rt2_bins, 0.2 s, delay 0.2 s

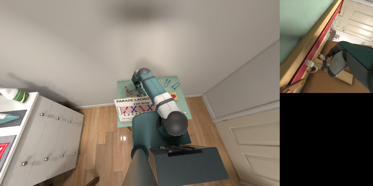R 360 122 64, -83 35 -44, -39 -92 0, 0, tips 18 35 107, 19 49 108, 6 44 65. Base. Head -6 63. Camera 3 167 965, 45 -4 -89, -10 -100 0

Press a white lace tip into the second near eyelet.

0 128 128 128 128 128 128 255 128 128 128 128 127 128 128 128 128 128 128 128 128 128
